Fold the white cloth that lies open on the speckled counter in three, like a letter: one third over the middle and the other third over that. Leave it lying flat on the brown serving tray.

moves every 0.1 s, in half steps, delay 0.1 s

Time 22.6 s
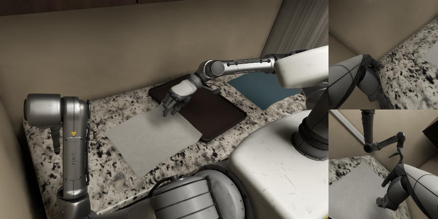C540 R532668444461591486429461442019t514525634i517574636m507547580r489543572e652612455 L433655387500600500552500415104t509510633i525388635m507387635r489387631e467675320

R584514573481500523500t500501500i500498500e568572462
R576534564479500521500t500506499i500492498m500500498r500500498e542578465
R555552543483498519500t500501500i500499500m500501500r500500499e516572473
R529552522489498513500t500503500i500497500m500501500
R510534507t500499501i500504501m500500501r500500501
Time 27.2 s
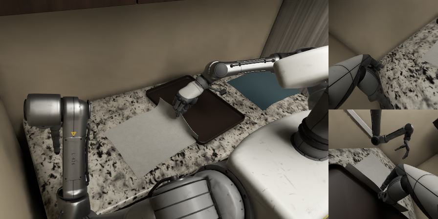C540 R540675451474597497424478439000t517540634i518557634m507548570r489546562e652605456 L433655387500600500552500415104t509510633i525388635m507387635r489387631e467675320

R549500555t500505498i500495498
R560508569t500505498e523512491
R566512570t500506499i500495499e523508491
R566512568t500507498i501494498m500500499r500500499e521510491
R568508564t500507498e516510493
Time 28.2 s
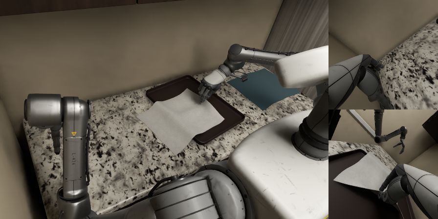C540 R572679483474597496424477439000t517539634i518556635m507549568r489546561e665608450 L433655387500600500552500415104t509510633i525388635m506387635r489387631e467675320

R550502537t501516495i502486495
R536498528t501516495
R521498515t501514495i502488495
Rt501510497i501493497
Rt501509498i501494498
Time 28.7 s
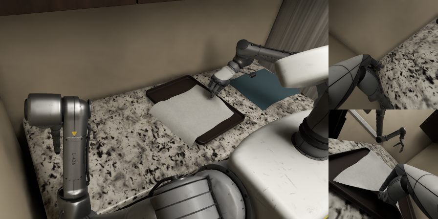C540 R583679492474597496424478439000t517539634i518555635m507549567r489546561e666609450 L433655387500600500552500415104t509510633i525388635m507387635r489387631e467675320

Rt501508498m500500501
Rt501508498
Rt501509498
Rt501509498
R498498496t501509497
Rt501509497i501493498
Rt501509497
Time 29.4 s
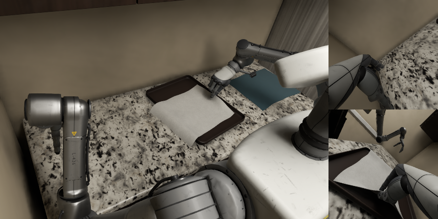C540 R582679491475597496424478439000t517539635i518556635m507549568r489546561e666609450 L433655387500600500552500415104t509510633i525388635m507387635r489387631e467675320

Rt501509497
Rt501510497i501493497
R498496496504500498500t501510497e490492507
R496496494511498487500t501510497
R491496486519496479500t501510498
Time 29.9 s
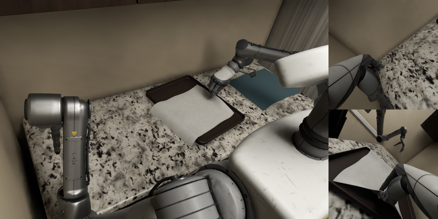C540 R582679491477597498424480438000t517539634i518556635m507549568r489546561e666609450 L433655387500600500552500415104t509510633i525388635m507387635r489387631e467675320

R479496477523492475500t501511497i501491497
R468496468524490471500t501512496i502489496
R458498460522490469500t501514495i502487495
R451498453520492471500t502516495i503486495m500500499
R447500447520496473500t502518494i503484494e455482519
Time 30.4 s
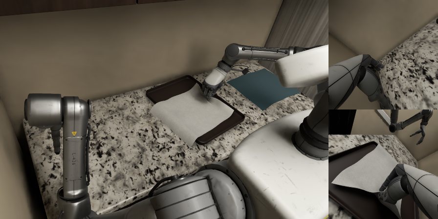C540 R574679484503598518429515431000t517539635i518556635m507549568r489546560e660601453 L433655387500600500552500415104t509510633i525388635m507387635r489387631e467675320

R447500443521500477500t502518494e447482519
R447500443519500481500t502518493e449494517
R447502445517500485500t502515495i501487495e443500517
R449504447513500487500t501510497i500492497e445508515 Le498502504
R453504451508500492500t501510497e447510513
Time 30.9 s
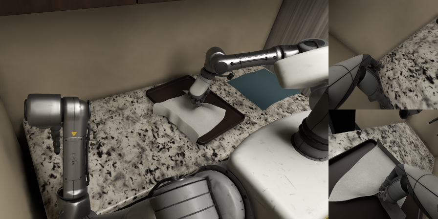C540 R561680471520592533433538436000t517539635i520555636m507549568r489546560e647599457 L433655387500600500552500415104t509510633i525388635m507387635r489387631e466676321

R459508456t501510497i500492497m500500501 Le502496498
R470508464t501511497
R478506473t501510497
R487508481t501510497
R493502490t501510497
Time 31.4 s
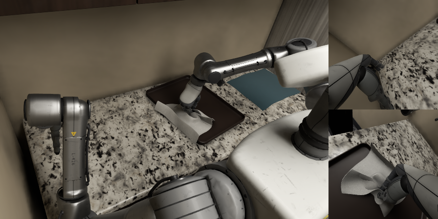C540 R553682463522591534434540436000t517539635i518556636m507549568r489546560e640600459 L433655387500600500552500415104t509510633i525388635m507387635r489387631e467675320

Rt501510497
Rt501510497
R502500498t501510497
Rt501510497
Rt501510497
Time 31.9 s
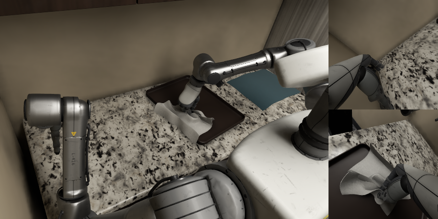C540 R553682463522591534434539436000t517539635i518556636m507549568r489546560e640601459 L433655387500600500552500415104t509510633i525388635m507387635r489387631e467675320

Rt501510497
R502500498t501510497
Rt501510497
Rt501510497
Rt501510497
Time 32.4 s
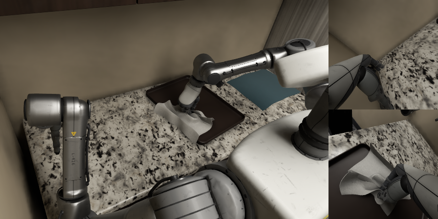C540 R553683463522591534434539436000t517539635i518556636m507549568r489546560e640601459 L433655387500600500552500415104t509510633i525388635m506387635r489387631e467675320

Rt501510497
R502498500t501510497
R512490507498502504500t501510497
R529476516494504508500t501510497
R550472529489504515500t501510497
R563474542483504523500t501510497
R575482554480504527500t501511497i501490497
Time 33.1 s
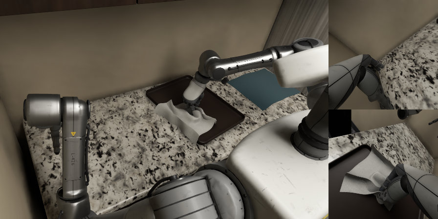C540 R559679467515595529430531436000t517539635i518556636m507549568r489546560e653598456 L433655387500600500552500415104t509510633i525388635m506387635r489387631e467675320

R582490559478504529500t501513496i501488496
R580498559476504529500t501515495i502487495
R575500556476504529500t502518494i503485494m500500499
R567502550478504527500t502520493i503483493
R561504542479504523500t502520493i503481492
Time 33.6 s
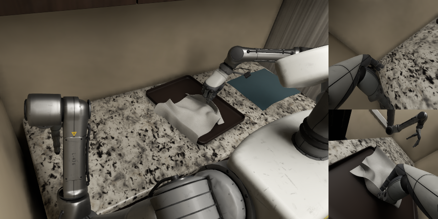C540 R578677481489599509424497435000t517539635i519556636m507549568r489546560e670601449 L433655387500600500552500415104t509510633i525388635m507387635r489387631e467675320

R548506531485504517500t502520493
R533504522491502511500t502520493
R519500513494500506500t502519494i502482493e494508502
R506498504t502514496i502487496
Rt501510497i498491496
